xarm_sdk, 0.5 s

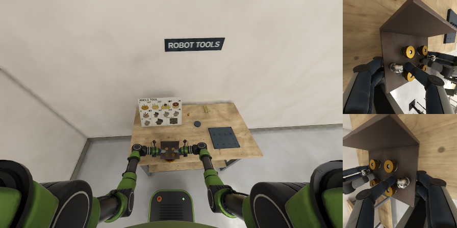R 441 -37 75, 14 58 -80, 10 -82 -57, 26, tips 0 -18 145, 12 27 149, -12 22 148. L 439 63 79, 19 -57 -80, -8 -82 57, 26, tips 0 19 145, 12 -28 149, -12 -22 148. Base. Head 0 52. Camera 98 0 1024, 62 0 -78, 0 -100 0
right.set_servo_cartesian([440.6, -37.1, 74.8, -144.8, -10.0, 0.1])
right.set_gripper_position(174)
right.move_thumb(0.0, -18.3, 145.3)
right.move_index(11.5, 27.4, 149.4)
right.move_middle(-11.5, 21.8, 147.9)
left.set_servo_cartesian([438.5, 62.8, 79.2, 144.6, -11.4, 2.6])
left.set_gripper_position(176)
left.move_thumb(0.0, 18.6, 145.2)
left.move_index(11.5, -27.8, 149.3)
left.move_middle(-11.5, -21.6, 147.8)
base.move(0.0, 0.0, 0.0)
head.move(0.0, 51.7)

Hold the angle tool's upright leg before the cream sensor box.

right.set_servo_cartesian([442.4, -37.5, 76.5, -146.1, -10.3, 1.3])
right.set_gripper_position(73)
right.move_thumb(0.0, -18.7, 145.4)
right.move_index(11.5, 15.8, 145.8)
right.move_middle(-11.5, 17.0, 146.4)
left.set_servo_cartesian([442.3, 63.3, 81.4, 145.9, -11.5, 1.6])
left.set_gripper_position(76)
left.move_thumb(0.0, 18.3, 145.3)
left.move_index(11.5, -15.0, 146.3)
left.move_middle(-11.5, -17.3, 146.5)
base.move(2.3, 0.0, 0.0)
head.move(0.0, 51.6)
